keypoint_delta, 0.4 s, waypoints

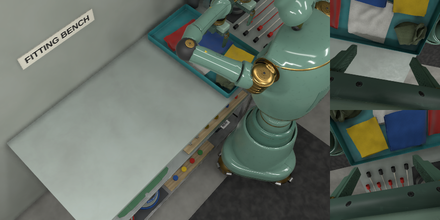R 390 1309 1291, -3 100 -2, -71 0 70, 109. L 251 1306 1146, 0 100 0, 72 0 -69, 110. Base. Camera 2330, 1 87 49, 100 -1 0

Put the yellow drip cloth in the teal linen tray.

done
